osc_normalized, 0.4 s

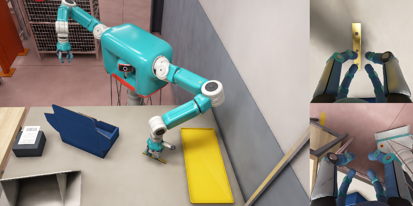R 296 -355 173, 13 0 -99, -49 87 -7, 39, tips 0 -26 123, 27 0 123, 0 26 123, -26 0 123. L 329 488 55, 0 0 -100, 45 89 0, 25, tips 0 19 123, 19 0 124, 0 -19 123, -19 0 123. Base. Camera 858 901 1061, -55 -46 -70, -69 72 7

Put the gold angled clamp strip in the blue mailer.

[0.000, 0.000, 0.000, 0.000, 0.000, 0.000, 0.38, 0.000, 0.000, 0.000, 0.000, 0.000, 0.000, 0.000, 0.000, 0.000, 0.000, 0.000, 0.000, 0.002, 0.000, -0.198, 0.000, 0.000, 0.000, 0.60, 0.000, 0.000, 0.000, 0.000, 0.000, 0.000, 0.000, 0.000, 0.000, 0.000, 0.000, 0.000, 0.000, 0.000, 0.000]
